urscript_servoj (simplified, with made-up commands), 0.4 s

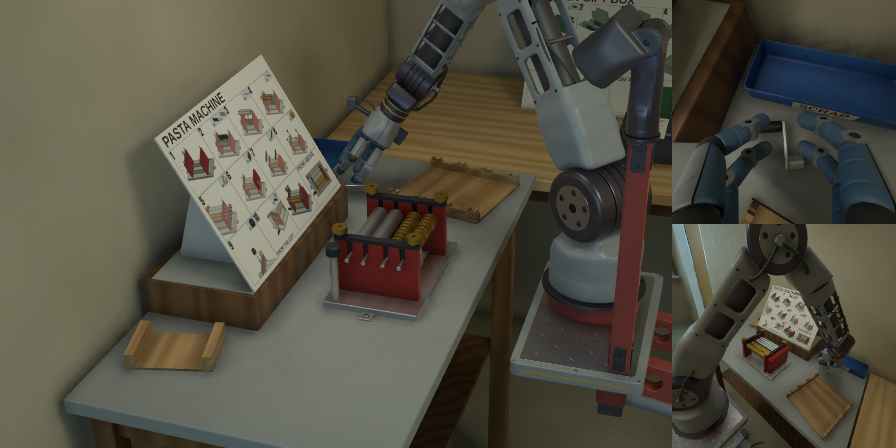R joints 37 29 114 67 30 -20, 853 -263 57, 57 14 -81, 26 -97 1, 30, tips 18 -23 147, 18 23 146, -18 23 146, -18 -23 147. Torso joints 302. Base. Camera 144 1614 976, 33 -82 -46, -94 -35 -5
servoj([0.6452, 0.4988, 1.9931, 1.1691, 0.5190, -0.3465])
rq_move(194)
set_thumb([0.018, -0.023, 0.147])
set_index([0.018, 0.023, 0.146])
set_middle([-0.018, 0.023, 0.146])
set_ring([-0.018, -0.023, 0.147])
set_torso([0.302])
set_base([0.000, 0.000, 0.0000])

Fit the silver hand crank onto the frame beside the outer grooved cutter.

servoj([0.6448, 0.5551, 1.9694, 1.1881, 0.5314, -0.4148])
rq_move(219)
set_thumb([0.018, -0.015, 0.146])
set_index([0.018, 0.015, 0.145])
set_middle([-0.018, 0.015, 0.145])
set_ring([-0.018, -0.013, 0.145])
set_base([0.000, 0.000, -0.0001])
